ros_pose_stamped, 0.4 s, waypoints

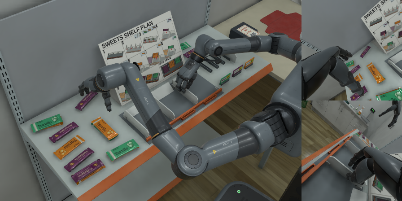R 524 3 58, 3 9 -100, 10 99 10, 21, tips 17 28 123, 25 66 125, 6 65 125, -13 40 66. L 635 433 255, 1 0 -100, -98 18 -1, 96, tips 17 13 122, 29 -106 123, 6 -107 125, -18 -107 121. Base. Camera -44 1028 1194, 41 -55 -73, -78 -63 3
right_pose: {position: {x: 0.5244, y: 0.0028, z: 0.0577}, orientation: {x: 0.049, y: 0.998, z: 0.048, w: 0.011}}
right_gripper: {position: 0.0207}
right_thumb: {thumb_x: 0.0166, thumb_y: 0.0281, thumb_z: 0.1231}
right_index: {index_x: 0.0252, index_y: 0.0655, index_z: 0.1247}
right_middle: {middle_x: 0.0056, middle_y: 0.0652, middle_z: 0.1248}
right_ring: {ring_x: -0.0131, ring_y: 0.0402, ring_z: 0.0663}
left_pose: {position: {x: 0.6354, y: 0.4329, z: 0.2551}, orientation: {x: -0.642, y: 0.767, z: -0.002, w: 0.003}}
left_gripper: {position: 0.0960}
left_thumb: {thumb_x: 0.0169, thumb_y: 0.0126, thumb_z: 0.1220}
left_index: {index_x: 0.0291, index_y: -0.1060, index_z: 0.1235}
left_middle: {middle_x: 0.0056, middle_y: -0.1069, middle_z: 0.1246}
left_ring: {ring_x: -0.0180, ring_y: -0.1070, ring_z: 0.1210}
base: {forward: 0.0000, left: 0.0000, turn_left: 0.000}

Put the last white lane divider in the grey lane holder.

right_pose: {position: {x: 0.5230, y: 0.0033, z: 0.1633}, orientation: {x: 0.049, y: 0.998, z: 0.047, w: 0.010}}
right_gripper: {position: 0.0211}
right_thumb: {thumb_x: 0.0167, thumb_y: 0.0282, thumb_z: 0.1231}
right_index: {index_x: 0.0254, index_y: 0.0656, index_z: 0.1247}
right_middle: {middle_x: 0.0056, middle_y: 0.0653, middle_z: 0.1247}
right_ring: {ring_x: -0.0133, ring_y: 0.0398, ring_z: 0.0657}
left_pose: {position: {x: 0.6357, y: 0.4332, z: 0.3452}, orientation: {x: -0.642, y: 0.767, z: -0.002, w: 0.003}}
left_thumb: {thumb_x: 0.0168, thumb_y: 0.0126, thumb_z: 0.1220}
